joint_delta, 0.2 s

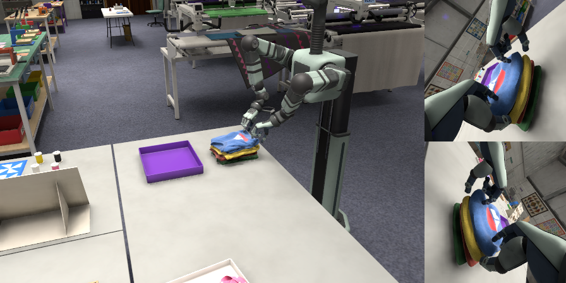R joints 119 -7 14 135 -11 67 -37, 403 -55 98, 31 1 -95, 79 56 26, 22, tips 12 15 104, 13 64 106, 5 37 62, -9 33 56. L joints 104 27 35 136 1 68 -64, 402 72 99, 30 0 -95, -83 50 -26, 23, tips 13 -15 105, 13 -64 105, 5 -36 62, -8 -34 55. Torso joints 778. Base. Camera 1155 1560 893, -29 -85 -44, -94 34 -3

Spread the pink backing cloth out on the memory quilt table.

R518513520512543461531499t500500500i500500499m500500500r500501500 L488533567512643469581501t500500500i500499500m500500500r500500500 B500500500
